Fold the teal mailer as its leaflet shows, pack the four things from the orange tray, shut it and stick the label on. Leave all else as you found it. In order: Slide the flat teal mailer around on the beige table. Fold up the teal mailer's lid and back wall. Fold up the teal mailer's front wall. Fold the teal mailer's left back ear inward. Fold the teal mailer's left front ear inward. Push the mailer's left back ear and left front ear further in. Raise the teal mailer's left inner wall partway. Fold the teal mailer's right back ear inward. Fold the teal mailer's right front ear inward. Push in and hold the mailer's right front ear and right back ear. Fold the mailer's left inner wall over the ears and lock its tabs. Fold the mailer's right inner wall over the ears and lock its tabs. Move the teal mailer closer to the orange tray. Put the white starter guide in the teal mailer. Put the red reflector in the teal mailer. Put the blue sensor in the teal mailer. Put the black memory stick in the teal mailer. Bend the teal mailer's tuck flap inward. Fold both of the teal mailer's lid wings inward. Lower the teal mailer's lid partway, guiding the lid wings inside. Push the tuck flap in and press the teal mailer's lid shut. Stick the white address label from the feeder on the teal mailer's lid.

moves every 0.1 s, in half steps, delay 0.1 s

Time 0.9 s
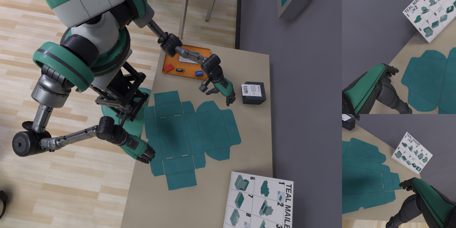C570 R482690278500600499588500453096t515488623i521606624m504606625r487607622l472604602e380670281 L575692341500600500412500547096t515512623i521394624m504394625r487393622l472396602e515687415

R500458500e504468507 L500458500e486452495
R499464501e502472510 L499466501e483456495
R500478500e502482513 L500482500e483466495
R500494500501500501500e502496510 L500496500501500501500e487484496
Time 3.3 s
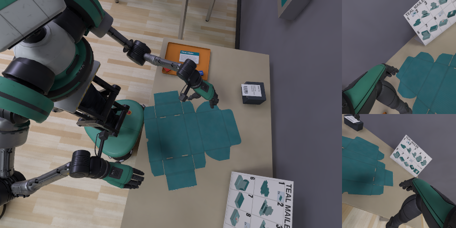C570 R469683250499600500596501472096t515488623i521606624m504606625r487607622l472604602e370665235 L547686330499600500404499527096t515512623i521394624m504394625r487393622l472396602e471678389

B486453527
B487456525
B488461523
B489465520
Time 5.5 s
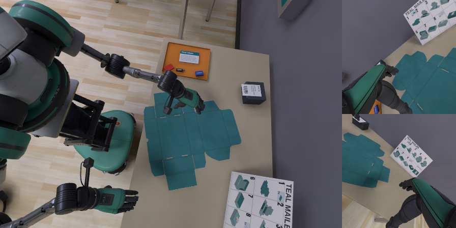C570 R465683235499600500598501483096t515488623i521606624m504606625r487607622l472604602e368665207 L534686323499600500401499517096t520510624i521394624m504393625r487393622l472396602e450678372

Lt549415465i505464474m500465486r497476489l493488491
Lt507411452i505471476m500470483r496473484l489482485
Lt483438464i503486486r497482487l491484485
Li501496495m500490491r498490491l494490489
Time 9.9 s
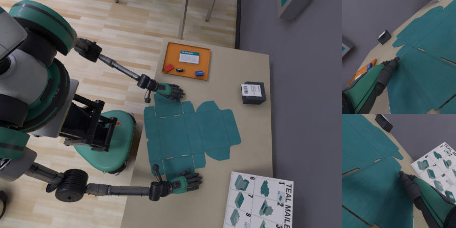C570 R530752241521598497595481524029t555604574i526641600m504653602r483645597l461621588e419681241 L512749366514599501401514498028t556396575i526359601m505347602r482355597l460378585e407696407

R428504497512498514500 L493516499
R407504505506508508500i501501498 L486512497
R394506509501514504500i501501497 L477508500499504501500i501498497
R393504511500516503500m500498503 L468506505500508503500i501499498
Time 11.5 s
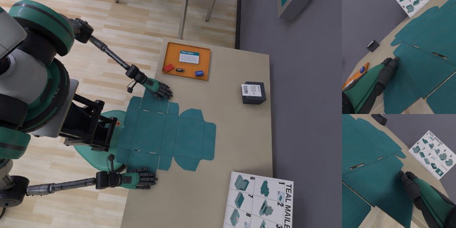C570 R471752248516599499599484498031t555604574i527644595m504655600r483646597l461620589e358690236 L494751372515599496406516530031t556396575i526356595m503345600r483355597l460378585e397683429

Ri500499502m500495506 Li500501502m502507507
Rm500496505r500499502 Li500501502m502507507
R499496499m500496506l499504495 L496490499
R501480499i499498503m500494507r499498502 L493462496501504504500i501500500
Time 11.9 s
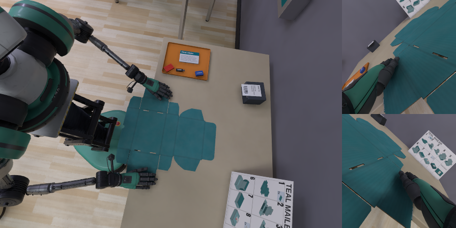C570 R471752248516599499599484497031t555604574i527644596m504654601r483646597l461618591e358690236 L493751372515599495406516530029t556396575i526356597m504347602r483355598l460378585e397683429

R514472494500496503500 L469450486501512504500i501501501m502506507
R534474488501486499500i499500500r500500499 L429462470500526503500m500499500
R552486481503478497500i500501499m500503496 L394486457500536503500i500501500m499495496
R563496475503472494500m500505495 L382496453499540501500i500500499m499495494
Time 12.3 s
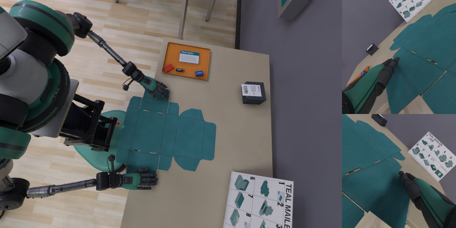C570 R475748246516599500599484503027t555604574i526643598m504648607r482644598l461620589e364688229 L484744368513599494410514541027t556396575i527357598m505351607r483355598l460378585e394675436

R570502470504470493500m500504495 L380496451499540501500
R572504469504468493500m500502498 L380496451500540500500m500498497e485454530
R571504466503468491500 L382496450500540500500m500497496
R571504466503468491500e584472479 L380496451499540501500m500497496
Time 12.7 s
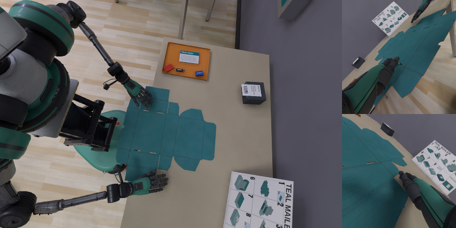C570 R489748241518598506595481523030t555604574i526644597m504653602r482644598l461620589e380680218 L460743358512599492424514564028t556396575i527357597m505349605r483355598l460378585e390666442

R573504465503470491500 L394504457499536501500
R574504466504470490500 L420518468499528501500
R573504467504470490500 L452530481499516501500
R572504472503470491500 L480534492
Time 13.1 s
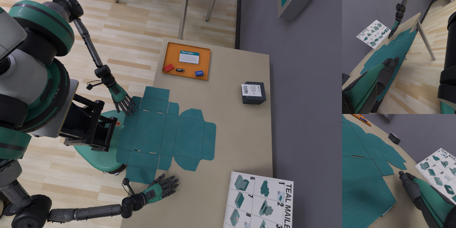C570 R503749234522597512587475542030t555604574i526644597m504653602r482644598l461620589e398680222 L441745350509599489441514579028t556396575i527357597m505349606r483355598l460378585e388665443

R566504477496476490500 L494532497
R556506482484490488500 L500530500500502500500
R538512487477504486500 L500530500
R521518493479510491500 L499528499
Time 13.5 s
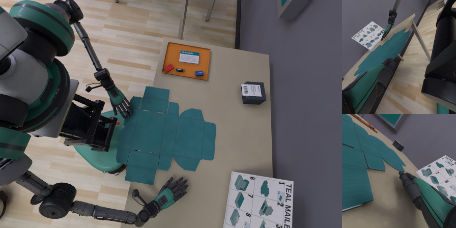C570 R517751229528596509579472554030t555604574i526644597m504653602r482644598l461620588e412679230 L440752350509599488442514580028t556396575i527357597m504349605r483355598l460378585e388668441

R508520497486508495500 L499522499m500497496
hold
Lm500497495
Lm500497495
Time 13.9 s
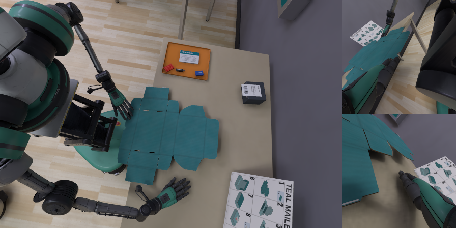C570 R518753228530595502581473553030t555604574i526644597m504653602r482644598l461621588e412680231 L440755349509599488442515580029t556396575i527357597m504348604r483355598l460378585e387669440

Lm500497495
R501500504 Lm500497495
R509500528503498500500 Lm500497495
R518500556506496500500 Lm500497494
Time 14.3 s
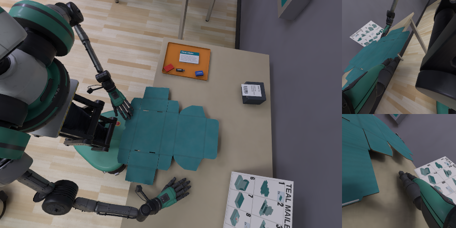C570 R518753229530595502581473553030t555604574i526644597m504653602r482644598l461621588e412681232 L440755349509599488442515580029t556396575i527357597m504347603r483355598l460378585e387669440

R526500574506496500500 Lm500496493
R527502579 Lm500496492
R530502579501500499500 Lm500495491r499500500
R531500572499502496500
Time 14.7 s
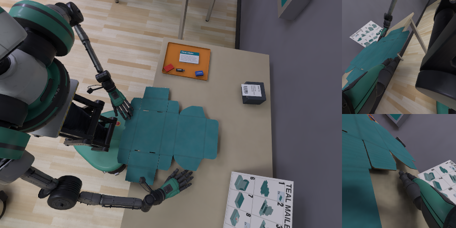C570 R524754245531595505579471554030t555604574i526644597m504653602r482644598l461621588e416682238 L440755349509599488442515580031t556396575i527357597m504343596r483355597l460378585e387669440

R530500562496506496500e517500522 Lm500502503
R527500553496506496500i501501499e514498517 Lm500503505
R518500534497504497500i501500500
Lm500503505
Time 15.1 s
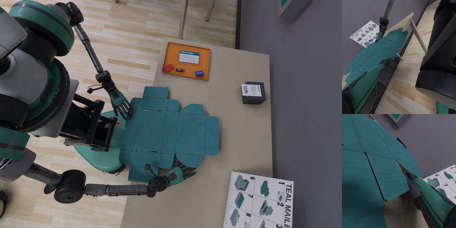C570 R529754256533594502580471552030t555604574i527644596m504653602r482644598l461621588e419682242 L440755349509599488442514580031t556396575i527357597m504344598r482355597l460378585e387669440

Rt502500500i500500499 Lr500501501
Rt501500500i500500499 L500500500m500502503
Ri499500500 Lm500501501
Rt499500500 Lr499501501
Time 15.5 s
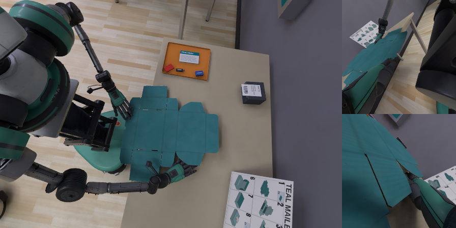C570 R529754256533594502580471552030t557604574i527644596m504653602r482644598l461621588e419682242 L440755349509599488442515580030t556396575i527357597m504346601r482355597l460378585e387669440

L501496501m500501501
L503474500m500502502
L513454498
Rl500499500 L544460492496500499500
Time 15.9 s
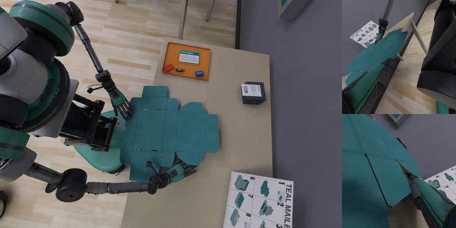C570 R529754256533594502580471552030t556604574i526644597m504653602r482644598l461621588e419682242 L440752349509599488442514580029t556396575i527357597m504347602r482356598l460378585e389667441

Ri501500500 L582480487493500496500m500499500r501499499
L606496482490500493500
Ri501500499l499504495 L610502481490500493500
Ri500500499 L601504481490500493500
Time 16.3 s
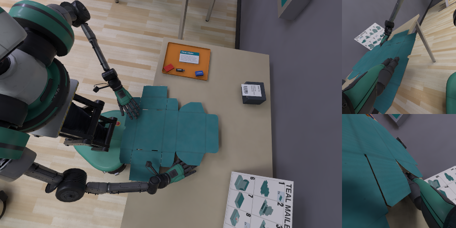C570 R529754256533594502580471552030t556604574i527643597m504653602r482644598l461619590e419682242 L459748346512598483443521579030t556396575i527357597m504346602r482355597l460378585e401670439

L589504486493500493500
L568508490494500494500
L547512492496498496500
L527520495
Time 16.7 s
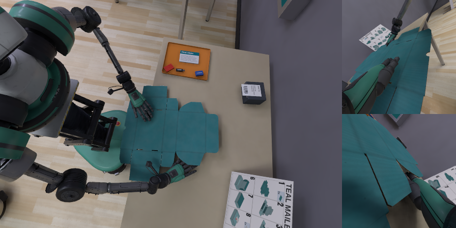C570 R529754256533594501580471552030t556604574i527643596m504653602r482644598l461621588e419682242 L473750343515597479444526578030t556396575i527357597m504346602r483355597l460378585e411673436

L511524497499500499500
Rt499500500 L503526500m500504503
Rt500501500i499500500 L500526500m499504503
Ri499500501 L499520501
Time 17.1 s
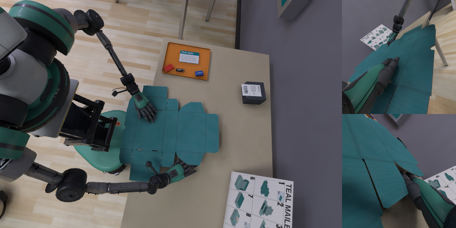C570 R529754256533594501581471552030t555604574i527643596m504653602r482644598l461621588e419682242 L476753343517596477444529578030t556396575i527357597m505345600r483354596l460378585e412675434

L497516503503500503500m499502501r500502502
Li499500500m499506505
Lm499502501
Lm499506505r500502503
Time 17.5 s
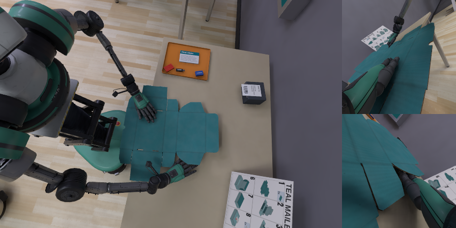C570 R529754256533594501581471552029t556604574i526643598m504653602r482644598l461621588e419682242 L476754343518595475445531577030t556396575i527356596m504345600r482354596l460378585e412676433

R506494506497500497500 L496512501i500500501m499503501
R514490514494500494500i501500500 L497516503m499507505
R520476522496494496500 L497518503i500501502m500505502r500502502
R520454525501484499500 Lm500502500
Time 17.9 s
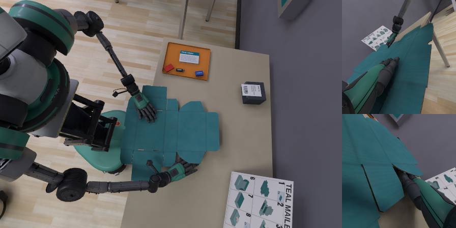C570 R532751258535594500579471554029t556604574i526642598m504653602r482644598l461621588e420681243 L477755343519595475444531577032t556396575i526354594m503345597r481353595l460378585e412676433

R512428520508468500500i501500499 Lm501503502
R497408511514454500500 Li501502503r501505506
R482398510511446491500i500501498 Lm501504505l499500500
R472396518502444480500i500502498 Lm501505507
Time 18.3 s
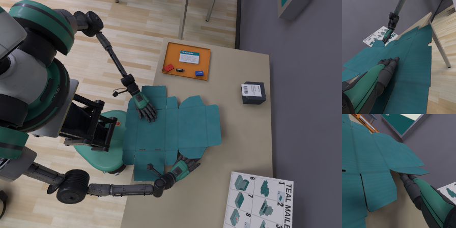C570 R531733262536592517557464574029t554604576i527643597m504653602r482644598l460621588e423677239 L477754343521594474445533577033t556396575i526354594m504343594r482351592l460376583e411676433

R469412526492448470500i500501499 L494518500i501503504m501505508l499500501
R471434536485452466500t503500498l500499500 Li501504505m501506509r501508509l500501502
R477466544478454465500 Li500504505m501506508r501508510l500502503
R488492550474454467500t503500498 Lm500506508r500509510l500501501
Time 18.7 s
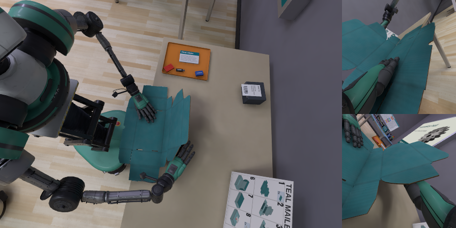C570 R526721269551584520520465592029t555604575i527643597m504653602r482644598l461618591e418678234 L476755342519595475445532577031t556396575i528355595m505345599r483354596l460377586e411676433

R478514546471464478500t503500498l499504495e499500499 Li499504504
R450524535469482495500 Li499505505m499506507r500508508
R425526523468494513500 Li499504504m499506507
R418522519468498530500t503499500 Li499504504m499506508
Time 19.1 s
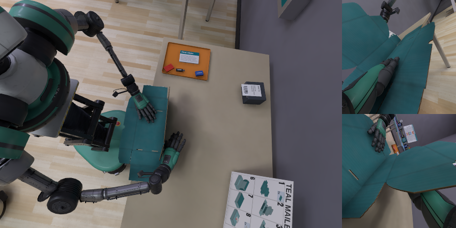C570 R518725275551586511507483598028t554605573i527643597m504653602r482644598l461620588e414678230 L476755342519595474445532577030t556396575i528356597m505346600r483355598l460377585e412676433

R428518517467498543500t504498500 Lm499506507r499507507
R435518518464498549500t504498501 Li499504503m499507508
R444518515466498550500 Lm499505506
R454516511467500549500 Li499504504m498507507
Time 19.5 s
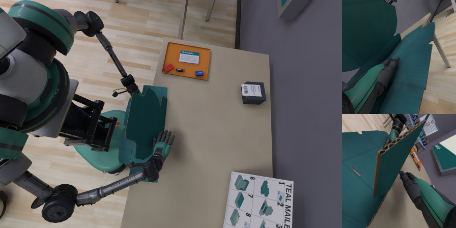C570 R503729278522597490507509599029t555604574i527643597m504653602r482644598l460621588e418673228 L476755342520595474445532577030t556396575i527357597m505346601r483356598l460377585e412676433

R469516506474502542500 Li498504504m498506507
R483520503482502530500t503499500 Lm498505505
R490528502490500519500t503499500 Lm499506507r500506506
R497534500t503499500 Lm499507507
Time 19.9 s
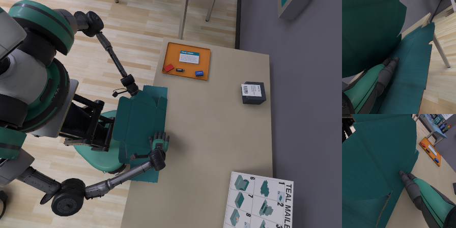C570 R498733278499597477505523597030t558603574i526644596m504653602r482644598l460621588e425671234 L476755342520595474445532577029t556396575i526358597m504346601r482356598l460377585e412676433

R500540500t501499501
R500544500t499499502 Li499503504
R497540500i502498503 Lr500505506
Rt496500503i503495506 Lm499507507
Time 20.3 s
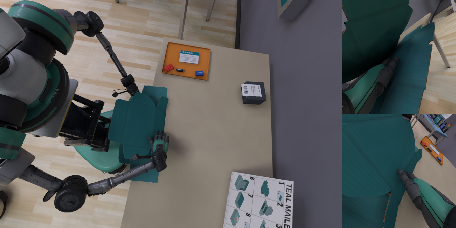C570 R498737278498598480505520598032t561603571i525648591m504653602r482644598l460621588e425672236 L476755342520595475445532577030t556396575i526357597m504346601r482356598l460377585e412676433

Rt496499504i504494508
Ri504493509 Li500503504r500505505
Rt496499505i505492509m500500499 Lm499507508r500506506
R499520499i505493508 Lr500505505
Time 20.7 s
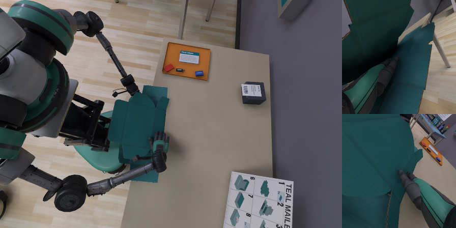C570 R498738279498598481505519598032t559603573i525647592m504653602r482644598l460621588e425673236 L476755342520595475445532577030t556396575i526357597m504346601r482356598l460377585e412676433

Ri505493509 Li500503503
Rt494500504i505491511m500501500 Lm499508508r501505505
Rt495499504i505491510m500500501
Ri505492510
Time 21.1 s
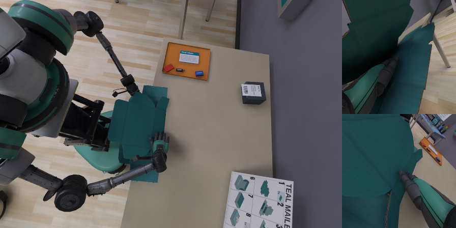C570 R498737279498598482506518598032t555604575i526647593m504654601r482644598l460621588e425673236 L476755342520595474445532577030t556396575i527357597m504346601r482356598l460377585e412676433

Rt497499502
Rt498500502i505491511 Li500502503r500504505
Rt499500501 Lm499508509
Ri505490511l500499500
